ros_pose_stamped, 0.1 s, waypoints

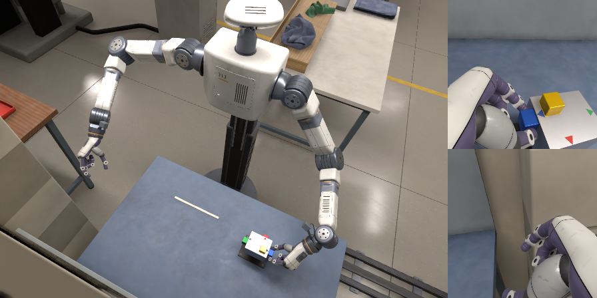R 549 -403 198, 36 57 -74, 90 -43 11, 37, tips 14 11 124, 15 82 125, 6 43 74, -10 40 66, -21 39 60. L 507 377 102, 0 -73 -69, -100 -1 1, 13, tips 14 -26 124, 15 -62 126, 7 -45 63, -10 -43 56, -21 -38 54. Base. Camera 898 274 1224, -55 -20 -81, -43 90 6
right_pose: {position: {x: 0.5488, y: -0.4033, z: 0.1981}, orientation: {x: -0.778, y: -0.515, z: -0.329, w: 0.147}}
right_gripper: {position: 0.0369}
right_thumb: {thumb_x: 0.0145, thumb_y: 0.0111, thumb_z: 0.1241}
right_index: {index_x: 0.0148, index_y: 0.0825, index_z: 0.1252}
right_middle: {middle_x: 0.0064, middle_y: 0.0435, middle_z: 0.0741}
right_ring: {ring_x: -0.0100, ring_y: 0.0399, ring_z: 0.0659}
right_little: {little_x: -0.0210, little_y: 0.0392, little_z: 0.0599}
left_pose: {position: {x: 0.5072, y: 0.3772, z: 0.1020}, orientation: {x: 0.655, y: -0.643, z: 0.278, w: 0.281}}
left_gripper: {position: 0.0128}
left_thumb: {thumb_x: 0.0138, thumb_y: -0.0261, thumb_z: 0.1241}
left_index: {index_x: 0.0153, index_y: -0.0623, index_z: 0.1258}
left_middle: {middle_x: 0.0067, middle_y: -0.0454, middle_z: 0.0627}
left_ring: {ring_x: -0.0104, ring_y: -0.0433, ring_z: 0.0558}
left_little: {little_x: -0.0214, little_y: -0.0383, little_z: 0.0542}
base: {forward: 0.0000, left: 0.0000, turn_left: 0.000}

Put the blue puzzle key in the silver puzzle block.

right_pose: {position: {x: 0.5488, y: -0.4036, z: 0.1976}, orientation: {x: -0.778, y: -0.515, z: -0.329, w: 0.147}}
right_gripper: {position: 0.0370}
right_thumb: {thumb_x: 0.0145, thumb_y: 0.0112, thumb_z: 0.1241}
right_index: {index_x: 0.0148, index_y: 0.0828, index_z: 0.1254}
right_middle: {middle_x: 0.0064, middle_y: 0.0437, middle_z: 0.0736}
right_ring: {ring_x: -0.0101, ring_y: 0.0398, ring_z: 0.0658}
right_little: {little_x: -0.0213, little_y: 0.0383, little_z: 0.0591}
left_pose: {position: {x: 0.5069, y: 0.3783, z: 0.1019}, orientation: {x: 0.656, y: -0.643, z: 0.278, w: 0.281}}
left_gripper: {position: 0.0147}
left_thumb: {thumb_x: 0.0138, thumb_y: -0.0244, thumb_z: 0.1239}
left_index: {index_x: 0.0153, index_y: -0.0652, index_z: 0.1256}
left_middle: {middle_x: 0.0066, middle_y: -0.0447, middle_z: 0.0635}
left_ring: {ring_x: -0.0106, ring_y: -0.0434, ring_z: 0.0554}
left_little: {little_x: -0.0207, little_y: -0.0383, little_z: 0.0549}
base: {forward: 0.0000, left: 0.0002, turn_left: 0.000}
